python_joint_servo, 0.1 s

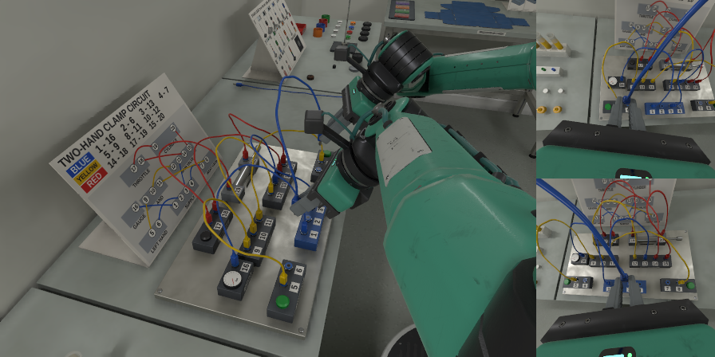R joints 59 31 -55 128 43 -103 59, 545 -90 259, 57 13 -81, 23 -97 0, 12. L joints 117 41 -117 132 61 -67 91, 537 141 271, 59 -8 -80, -12 -99 0, 12. Torso joints 664. Base. Camera 446 559 684, 26 -72 -65, -94 -33 -1
right.servo_j([1.035, 0.547, -0.968, 2.231, 0.748, -1.804, 1.034])
right.gripper.move(0.012)
left.servo_j([2.046, 0.720, -2.044, 2.297, 1.060, -1.164, 1.596])
left.gripper.move(0.012)
torso.move(0.664)
base.move(0.000, 0.000, 0.000)

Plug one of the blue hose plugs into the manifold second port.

right.servo_j([1.034, 0.549, -0.967, 2.231, 0.749, -1.801, 1.033])
right.gripper.move(0.000)
left.servo_j([2.045, 0.718, -2.044, 2.295, 1.060, -1.165, 1.597])
left.gripper.move(0.000)
base.move(-0.007, 0.023, 0.000)
